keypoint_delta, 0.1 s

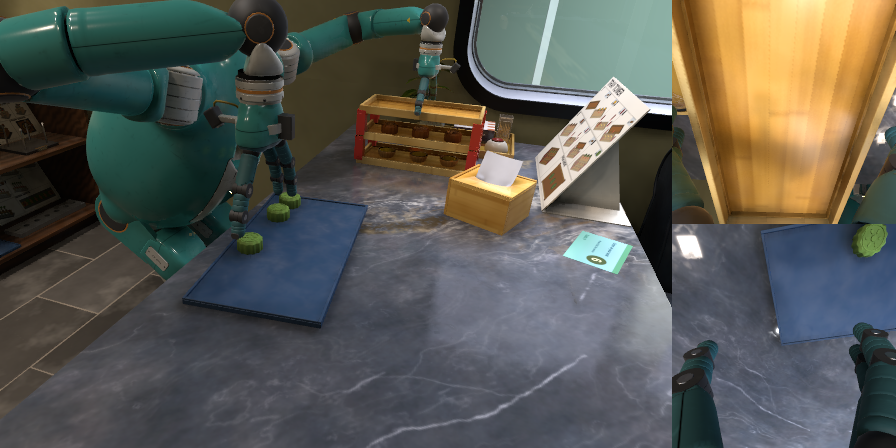R -91 285 606, 0 100 0, 31 0 95, 126, tips 0 -75 146, 12 74 147, -12 74 147. L 260 311 1336, 0 100 0, -33 0 -94, 126, tips 0 99 128, 12 -98 131, -12 -98 131. Base. Camera 472, 2 46 89, 100 -4 0

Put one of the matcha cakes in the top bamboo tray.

L500489500t500499500i500500500m500500500 B500500500
